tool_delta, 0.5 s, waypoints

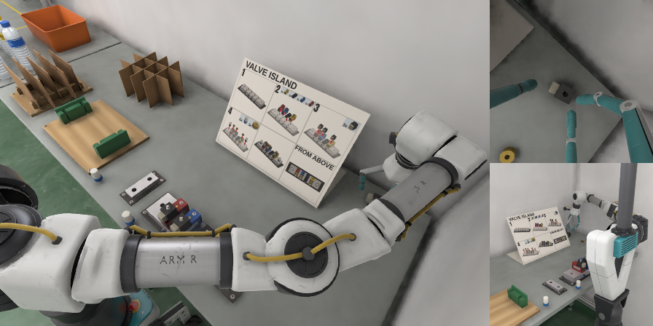R 414 633 445, 21 96 19, 87 -9 -48, 51, tips 0 -65 199, 13 8 199, -14 8 199. Base. Camera 696, 2 75 66, 100 -2 0

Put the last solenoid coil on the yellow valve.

R499505533500500502499t500499500i501499500m501499500 B500500500
